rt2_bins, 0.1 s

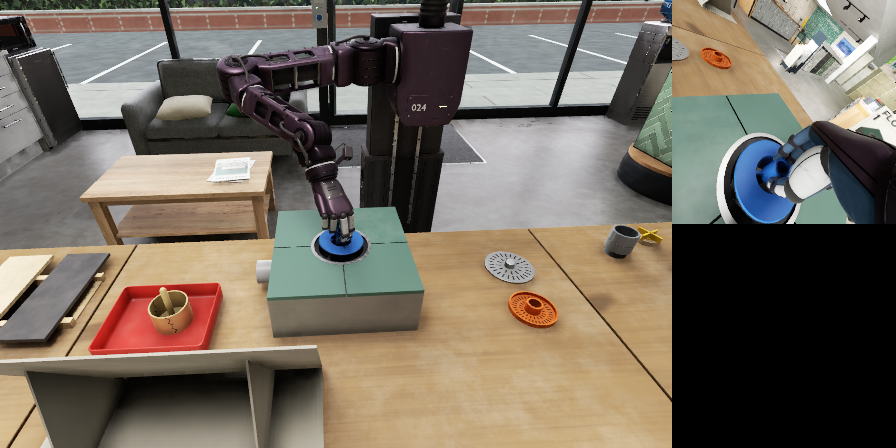R 433 -260 125, 0 0 -100, 93 37 0, 14, tips 13 24 104, 20 52 106, 5 49 105, -8 36 47, -18 36 43. Base. Camera 1027 -313 567, -82 6 -57, 8 100 -1

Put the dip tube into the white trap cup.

0 127 128 127 128 128 128 254 128 128 128 128 128 128 128 128 128 128 128 128 128 128 128 128 128 128
